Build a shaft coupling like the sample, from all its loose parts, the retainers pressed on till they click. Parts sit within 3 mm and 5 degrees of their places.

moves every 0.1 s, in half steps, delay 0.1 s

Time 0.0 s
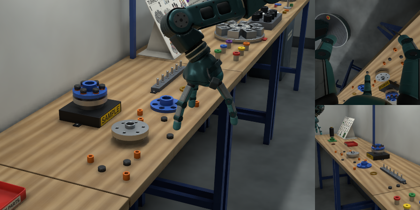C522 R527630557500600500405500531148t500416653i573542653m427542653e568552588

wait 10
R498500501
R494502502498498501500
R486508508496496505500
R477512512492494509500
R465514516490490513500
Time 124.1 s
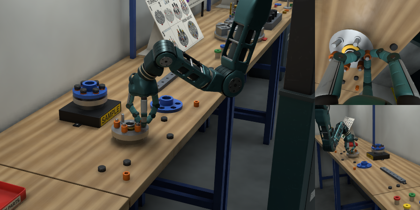C522 R489669635500600500590500455015t500484652i514508652m487508652e557642654

Rt500498500i501501500m498501500
R500500500t500498500i502501500m498501500
R498498501t500496500i503502500m497502500
R498494501
R500488500t500498500m497502500
R500478500
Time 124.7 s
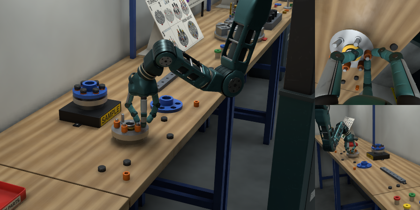C522 R489668635500600500590500456024t500479652i518510652m483510653e557642654

R502468499t500498500i503501500m497502500
R499454488t500496500i504502500m496502500
R495448474
R490456446m498501500
R488474420502500499500
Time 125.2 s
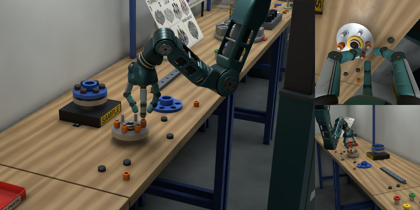C522 R488658631500600499590500455033t500475652i521512652m478512653e552640650

R485490402
R485502396
R487512395
R488520397
R487526398
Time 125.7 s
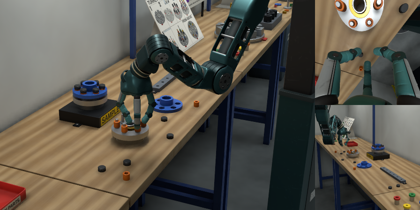C522 R485657605500600501589500455034t500475652i522513653m478513653e544632636

R482530399
R483536403
R485538409
R489540421
R490538436
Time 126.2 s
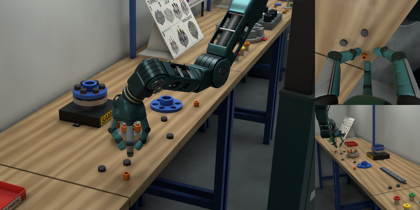C522 R481666579501600501590500455034t500475652i522513653m478513653e540622621

R493534458
R497526475
R498514491
hold
hold
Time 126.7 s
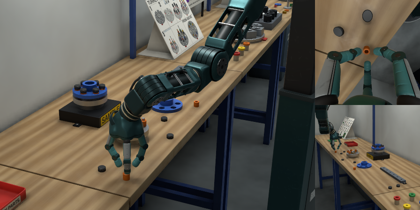C522 R479673571500600500589500455034t500475652i522513653m478513653e537614614

R500512500
R499522498
R496528498
R496526498t500502500i497499500m503499500
R499518498t500505500i496497500m504497500
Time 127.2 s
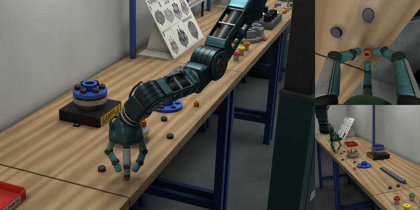C522 R479678571500600500590500455034t500475652i522513653m478513653e537613613

R499510498
R500504500t500505500i495497500m505497500
Rt500505500i495497500m505497500
Rm505497500
Rt500505500i495497500m505497500
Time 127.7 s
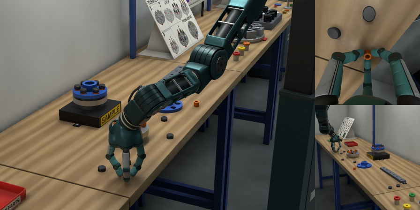C522 R479680570500600500590500455019t500482652i515509653m484509653e536612613

Rt500501500i499499499m501499499
Rt500505498i493496496m507496496
R500496500t500509495i487492492m513493492
R500492500t500513493i483490490m517490490
R500484500i484491491m516491491
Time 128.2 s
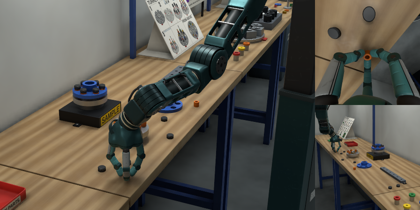C522 R479679570500600500589500455014t500484652i513508652m487508652e536612613

R500478500
R500468500
R500464500
R500476500
hold
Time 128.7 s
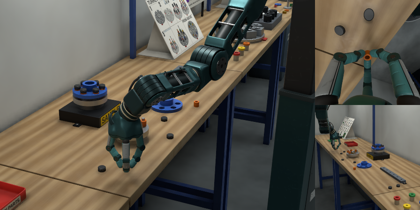C522 R479672570500600500589500455014t500485652i513508652m487508652e537613613

hold
hold
R501484519
R502468543
R503464575
R503466598
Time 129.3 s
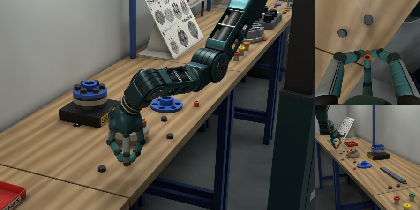C522 R479669574500600500590500455014t500485652i513508652m487508652e538617616

R505468611
R506470612
R506474612
R505478611
R505480611
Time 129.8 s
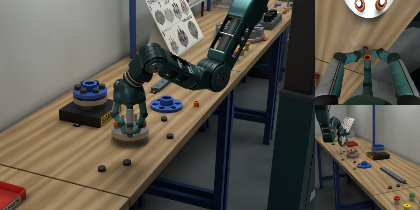C522 R480660602500600499590500455014t500485652i513508652m487508652e542630633

R507482610
R508486608
R510492607
R507502594
R504510579
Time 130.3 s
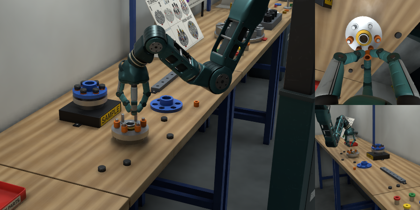C522 R482656631500600500590500455014t500485652i513508652m487508652e546637648

R502518553
R500520530
R498518511
R500512503
R500506500
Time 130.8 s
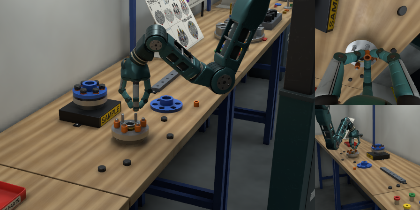C522 R483660643500600500590500455014t500485652i513508652m487508652e550640654

hold
hold
hold
R500502500
R500504500
R500508500
